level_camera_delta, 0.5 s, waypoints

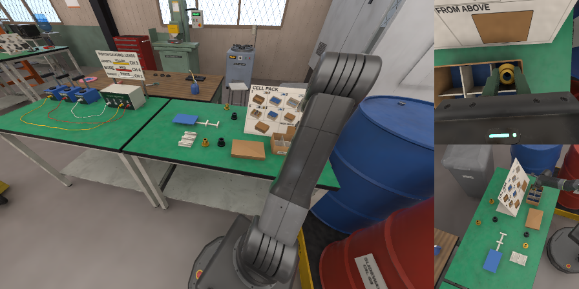R 468 529 628, 7 94 35, 98 0 -19, 26. Base. Camera 602, 0 68 73, 100 0 0

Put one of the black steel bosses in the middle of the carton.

R498477500500500500515
